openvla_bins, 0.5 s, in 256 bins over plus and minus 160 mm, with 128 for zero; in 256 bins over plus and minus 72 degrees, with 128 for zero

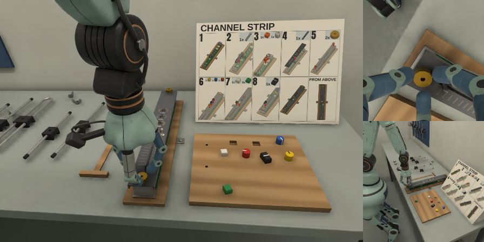R -82 99 463, 5 83 56, 5 -56 83, 25, tips 0 -20 146, 18 10 147, -18 10 146. Base. Camera 404, -5 -83 -56

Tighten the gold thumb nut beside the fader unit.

128 128 128 123 43 71 45 128 128 128 128 128 128 128 128 128 128 128 128
